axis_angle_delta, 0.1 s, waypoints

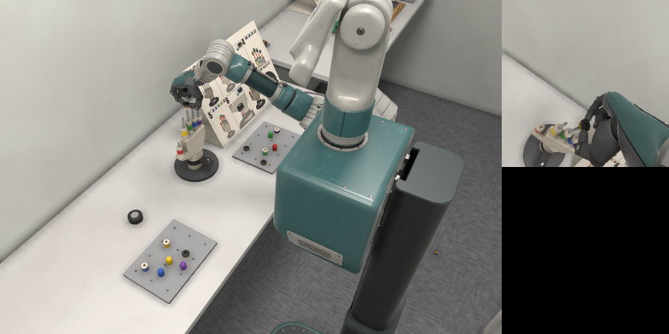R 595 -268 1018, 4 1 -100, 100 -2 4, 8, tips 17 30 107, 18 62 108, 6 44 67, -9 41 60, -21 40 54. Base. Camera -84 523 1809, 35 -60 -71, -86 -50 0

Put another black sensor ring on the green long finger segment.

position: 0.0 0.0 -0.5; rotation: -0.72 -0.12 -0.69 0.1; gripper: 0.7; thumb: 0.0 0.2 -0.1; index: 0.0 -0.3 0.0; middle: 0.0 0.0 0.0; ring: 0.0 -0.1 0.0; little: 0.0 0.0 0.0
base: -0.1 0.0 -0.1
